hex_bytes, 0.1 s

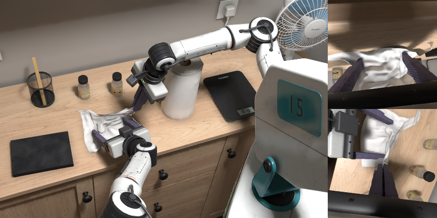R -1 1017 874, -23 97 11, -51 -22 83, 2. L -83 1105 848, -45 50 74, -85 0 -52, 100. Camera 1962, 7 76 65, 100 -9 0

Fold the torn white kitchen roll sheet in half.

7FA803806800800800E47800800800800800800377
